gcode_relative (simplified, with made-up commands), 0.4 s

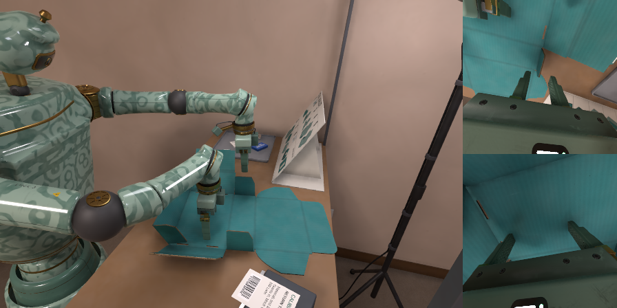R 565 30 15, 0 0 -100, -2 100 0, 108. L 656 191 126, 6 1 -100, -2 100 1, 37. Base. Camera 694 -551 565, -10 88 -47, 99 12 0

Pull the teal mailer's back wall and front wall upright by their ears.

T2 G91 G1 X9.6 Y1.6 Z-8.1 A0.0 B-0.6 C0.0 S39.9
